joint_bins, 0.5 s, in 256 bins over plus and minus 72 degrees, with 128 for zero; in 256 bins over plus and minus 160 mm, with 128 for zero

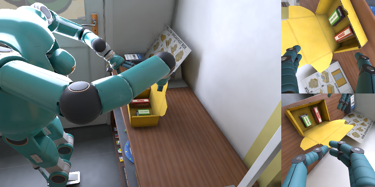R joints 87 65 -73 90 119 -50 -36, 554 -108 1051, 22 65 -73, 23 69 68, 0, tips 0 -8 141, 12 10 144, -12 10 144. L joints 40 51 -46 132 21 -71 40, 461 106 926, 71 -31 -63, -46 46 -76, 126, tips 0 74 145, 12 -73 147, -12 -73 147. Torso joints 486. Base. Camera 321 -808 1533, 17 78 -61, 99 -15 8

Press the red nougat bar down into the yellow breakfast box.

136 98 126 93 131 130 124 24 128 123 131 128 132 130 128 132 130 115 94 126 105 73 136 160 255 128 128 128 128 128 128 128 128 128 128 128 128 128
